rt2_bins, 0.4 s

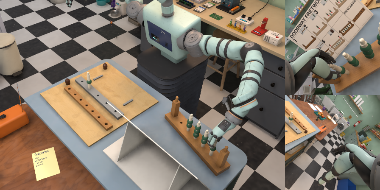R 411 -375 293, 0 0 -100, 100 0 0, 81, tips 13 -10 103, 18 89 104, 3 90 105. L 448 646 110, 0 1 -100, -100 5 1, 29, tips 12 -18 105, 18 -60 106, 3 -60 106. Base. Camera 1132 942 993, -50 -53 -69, -75 66 4

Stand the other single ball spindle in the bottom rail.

0 128 128 128 128 128 128 0 128 128 128 128 128 128 128 128 128 128 129 135 128 128 128 159 128 128 128 128 128 128 128 128 128 128 128 128
